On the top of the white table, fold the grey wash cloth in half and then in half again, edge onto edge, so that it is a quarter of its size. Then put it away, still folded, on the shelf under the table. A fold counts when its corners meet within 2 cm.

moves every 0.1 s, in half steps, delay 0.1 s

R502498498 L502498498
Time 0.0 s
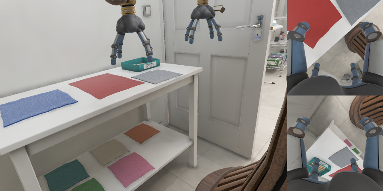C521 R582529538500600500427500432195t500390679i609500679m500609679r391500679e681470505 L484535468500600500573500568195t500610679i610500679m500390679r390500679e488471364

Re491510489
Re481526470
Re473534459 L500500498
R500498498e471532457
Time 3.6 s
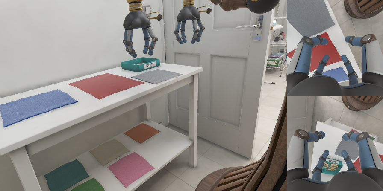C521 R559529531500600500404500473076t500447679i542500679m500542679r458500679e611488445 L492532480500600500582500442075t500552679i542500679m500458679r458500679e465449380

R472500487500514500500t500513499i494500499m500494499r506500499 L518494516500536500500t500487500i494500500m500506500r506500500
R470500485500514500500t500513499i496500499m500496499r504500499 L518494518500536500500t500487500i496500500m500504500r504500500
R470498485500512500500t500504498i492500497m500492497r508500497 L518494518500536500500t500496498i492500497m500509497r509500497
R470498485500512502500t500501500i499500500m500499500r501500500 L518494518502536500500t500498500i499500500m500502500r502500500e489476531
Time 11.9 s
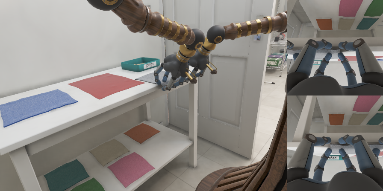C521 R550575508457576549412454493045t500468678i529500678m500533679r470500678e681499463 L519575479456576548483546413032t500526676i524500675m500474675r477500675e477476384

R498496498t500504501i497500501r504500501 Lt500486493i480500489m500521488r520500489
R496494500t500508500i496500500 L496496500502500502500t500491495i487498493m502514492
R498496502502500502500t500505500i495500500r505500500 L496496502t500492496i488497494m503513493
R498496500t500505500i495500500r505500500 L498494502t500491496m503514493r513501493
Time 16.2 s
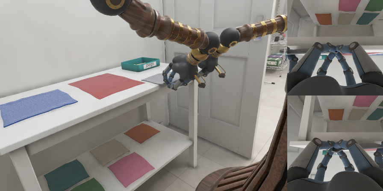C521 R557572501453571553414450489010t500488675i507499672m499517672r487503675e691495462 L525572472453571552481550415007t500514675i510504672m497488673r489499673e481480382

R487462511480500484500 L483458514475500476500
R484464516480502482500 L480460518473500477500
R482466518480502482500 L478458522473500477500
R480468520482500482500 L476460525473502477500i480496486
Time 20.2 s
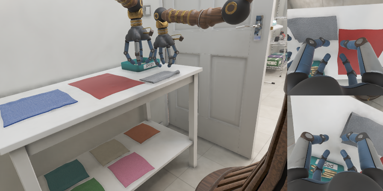C521 R528563545507599508406509468064t500458679i543500679m500542679r458500679e596497464 L489548506500600500491500400054t500537679i537500679m500463679r463500679e464449408

R502526504
R502524500
R504522498t500502500i497500500m500498500r502500500
R504512496t500504499i495500499m500495499r504500499
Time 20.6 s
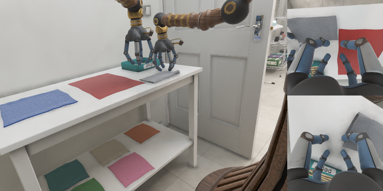C521 R528569546508599508408510463064t500458679i542500679m500542679r458500679e596496465 L489548506500600500491500400054t500537679i537500679m500463679r463500679e464449408

R502502496502498502500t500503500i498500500m500497500r502500500
R504502496t500503499i496500499m500496499r503500499
R503500494500498500500t500508497i488500496m500488496r512500496
R503500494500496500500t500516493i478500491m500478490r522500491
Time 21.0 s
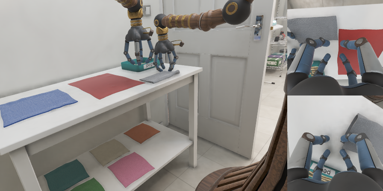C521 R528570545507599509408510462056t500462678i538500678m500538678r461500678e597497465 L489548506500600500491500400054t500537679i537500679m500463679r463500679e464449408

R503500494500496500500t500516493i477500490m500477489r523500490
R503500494500496500500t500516493i478500489m500478489r522500489
R503498494500496500500t500492506i511500508m500511508r489500508
R503498494500496500500t500490508i515500511m500516511r485500511
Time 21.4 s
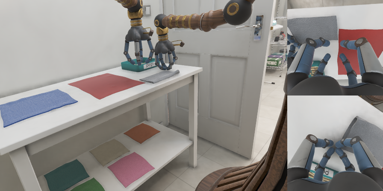C521 R529571544507599509409510459012t500481670i513500667m500512667r486500667e598497464 L489548506500600500491500400054t500537679i537500679m500463679r463500679e464449409

R503498494500496500500t500491506i512500508m500512508r488500508
R503500494500496500500t500507497i490500496m500490496r510500496
R503500494500496500500t500503500i499500501m500499501r503500501
R503498494500494500500t500502501
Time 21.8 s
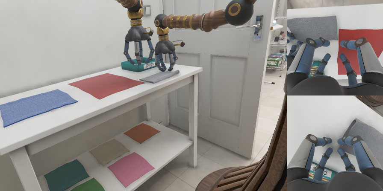C521 R529571542507599509411511456025t500475676i520500675m500520675r479500675e600498463 L489548506500600500491500400054t500537679i537500679m500463679r463500679e464449409

R503498494500494498500t500499503m500506504
Rt500503499i496500499m500496499r504500498
R502498498t500501500i502500501m500501501r499500500e488496497
R502484498
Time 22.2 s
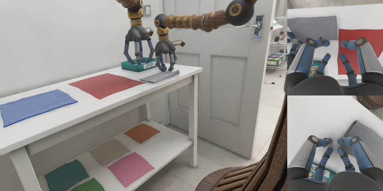C521 R529571542508599509412511454028t500475678i522500677m500523677r477500678e600498463 L489548506500600500491500400054t500537679i537500679m500463679r463500679e464449409

R502470498500502502500t500495501i508500502m500507502r493500502
R505470493498512504500t500490501i511500501m500511501r489500501
R509476487496526504500t500489501i511500501m500512501r489500501
R508480485494532505500i508500500m500509500
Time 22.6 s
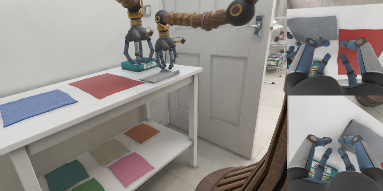C521 R530565541506599508409509460042t500469679i531500679m500530679r470500679e600499462 L489548506500600500491500400054t500537679i537500679m500463679r463500679e463449409

R508482485495534507500
R508482483495534507500r498500500
R510482483495532507500
R510480481495532507500
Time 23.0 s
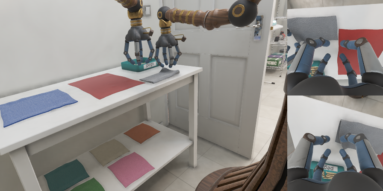C521 R531561536502600503401503488054t500463679i537500679m500537679r464500679e603500460 L489548506500600500491500400054t500537679i537500679m500463679r463500679e464449409

R508482483496532504500
R505490491496520502500
hold
R504500500
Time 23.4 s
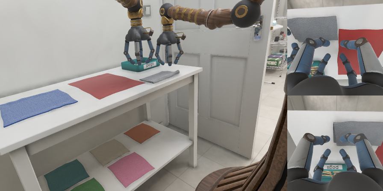C521 R532558534500600501400500503054t500463679i537500679m500537679r463500679e604500459 L489548506500600500491500400054t500537679i537500679m500463679r463500679e464449409

hold
R504502496
R512518481500502500500 L498498500
R518536466500506500500 L494498503
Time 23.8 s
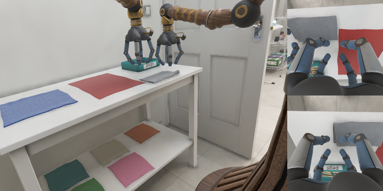C521 R532559533500600500400500503054t500463679i537500679m500537679r463500679e604500459 L489548506500600500491500400054t500537679i537500679m500463679r463500679e464449409

R515538472500504502500 L492498505
R507530487 L491500507
R504528496 L491500507
R504526498500502500500 L492500505
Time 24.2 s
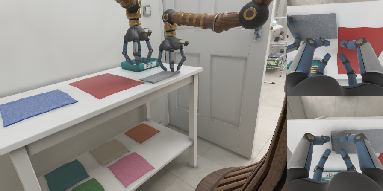C521 R535567529500600500400500505054t500463679i537500679m500537679r463500679e611503457 L487548507500600500491500400054t500537679i537500679m500463679r463500679e464449409

R513514495500514500500 L492498503
R523502487500528500500 L492498503
R528502483500534500500 L492498505
R528502481500536500500 L492498505
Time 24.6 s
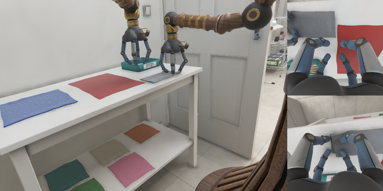C521 R538570526500600500403500523054t500463679i536500678m500537679r463500679e616504456 L484548509500600500491500400054t500537679i537500679m500463679r463500679e464449410

R524502479500536500500i502500501 L492500505
R522502480500534500500m500499501 L492500505
R518502476498534498500 L492498505
R513502470498534498500 L492498505
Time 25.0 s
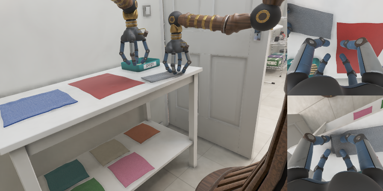C521 R542570522500600501412499548055t500463679i536501678m500538679r463500679e623506456 L482548510500600500491500400054t500537679i537500679m500463679r463500679e464449411

R509502469500534498500 L495500507
R507502469500534500500i503499502 L499502506502500502500
R505502469498534500500m501499500 L501502508
R503502470498534498500 L501502508
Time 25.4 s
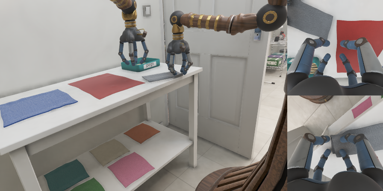C521 R543570517499600501426499567054t500463679i536500679m500537679r463500679e628506456 L481549511500600500491500400054t500537679i537500679m500463679r463500679e465449412

R499502470498536498500i503499501m501499499 L501502508
R497502470500536500500 L501502506
R495502468500534500500i504499501m500499499 L501502506502498502500
R495502468498534500500 L501502508
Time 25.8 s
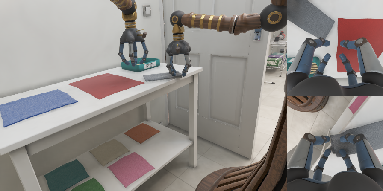C521 R542570510500600501447499585053t500463679i535500679m500536679r463500679e632507455 L481549513499600501492501400054t500537679i537500679m500463679r463500679e466449414

R493502471498534498500 L501502508
R489502471500534498500i504500501 L501502508
R487502471500534500500 L501502506e503494512
R487500473498534500500m500500501 L501502506502500502500
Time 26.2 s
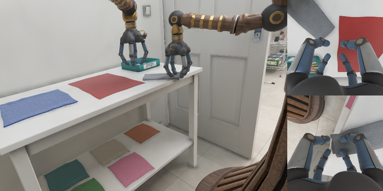C521 R540570504500600501471499596053t500463679i536499679m500536678r463500679e632507455 L481550515499600501492501400054t500537679i537500679m500463679r463500679e467449415

R485500475498534500500m500501501 L499502508
R483502476500534500500i505500502 L501502508
R481502476500534500500 L505502506502498500500
R482500478500532500500 L509502505502498502500
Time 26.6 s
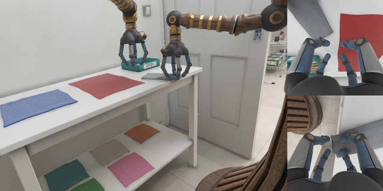C521 R536570499500600501497499600053t500463679i537500679m500536679r463500679e631507454 L481551517498600502492502400054t500537679i537500679m500463679r463500679e467449417

R496500478498520500500 L509502505
R512498479500506500500t500504500i499500501m500497500r503500500 L511504505
R518486484509496507500t500503499i496499499m499496499r504500499 L511504505502498502500
R519472490518490514500t500511496i483499493m499486494r515500494e569502523 L511502505
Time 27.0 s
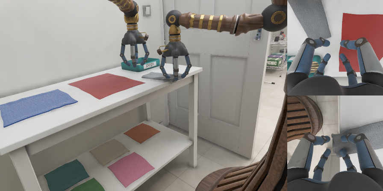C521 R536569495499600502509498600051t500465679i538501680m501535679r464500679e632507454 L482552519498600503493503400054t500537679i537500679m500463679r463500679e468449418

R524476495522492520500t500502500i495500499m500497500r503500500e588498537 L511502505
R530488499525496524500t500507497i490500496m500491496r509500496e606490547 L511502505
R534500502525498524500t500497502i504500503m500505503r495500503 L511504507502500502500
R534504502525500524500m500503502 L511504507
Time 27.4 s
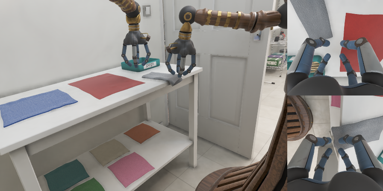C521 R541565495484597519506482598036t500472677i527500676m500527676r473500676e652506462 L484553520497600504494504400054t500537679i537500679m500463679r463500679e470450419

R532506501525500524500m500505503r495500503 L511504505
R530508503527500523500 L509502505502498502500
R528512503527500525500 L508502503
R526514503525498525500e565476525 L508502503
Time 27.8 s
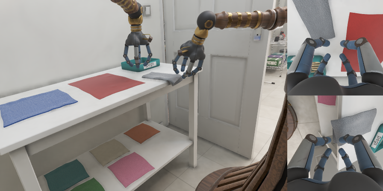C521 R547567497468587538511464593043t500468679i531500679m500531679r468500679e672501470 L486554522496600505495505400054t500537679i537500679m500463679r463500679e471451420

R523518504525498524500e550478519
R521522506527500523500e539482506
R519524506527500523500
R517524504524498522500
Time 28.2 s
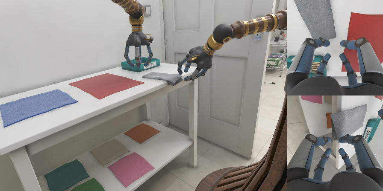C521 R552571499452569554520448583043t500468679i531500679m500531679r468500679e685496473 L487555522495600505495505400054t500537679i537500679m500463679r463500679e472451421

R510514501516498514500
R504504498
hold
R500500500
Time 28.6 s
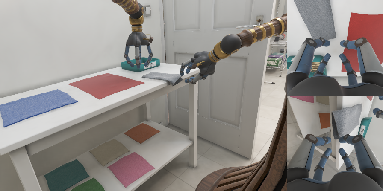C521 R553573499447562558523444580043t500468679i531500679m500531679r468500679e687495472 L487555522495600505495505400054t500537679i537500679m500463679r463500679e472451421

hold
hold
R500498498
L500498496
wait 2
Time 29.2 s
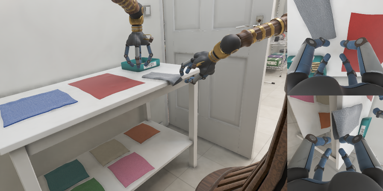C521 R553573500447562558523444580043t500468679i531500679m500531679r468500679e687495472 L487555522495600505495505400054t500537679i537500679m500463679r463500679e471451421

hold
R483490492491498491500t500494500i506500500m500506500r494500500 L497494470
R468482485482494482500t500490500i510500500m500510500r490500500 L496488440
R462480482478492478500e459516508 L492486428e465498437
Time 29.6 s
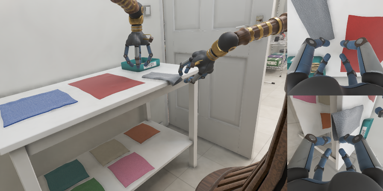C521 R549571498450569553517448584052t500463679i536500679m500536679r464500679e684496472 L486554516495600505495505400054t500537679i537500679m500463679r463500679e468452414

R462482484478492478500e450518507 L492486428e468496441
R463484490478492478500 L495486432e474498440
R467490495480492478500 L497488432e478500442
R472498497482492482500 L497488432e478498442
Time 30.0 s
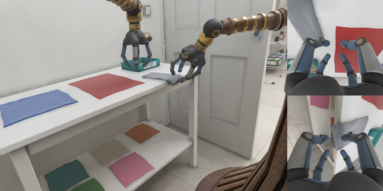C521 R542569496459582539506459591063t500458679i541500679m500541679r459500679e676499473 L485551503495600506495506400054t500537679i537500679m500463679r463500679e463451403

R478504500484492484500 L495488432e480496442
R486516501 L495490432e484496441
R494526501 L495490432e486496441
R500522500509500513500 L497492432e486496441
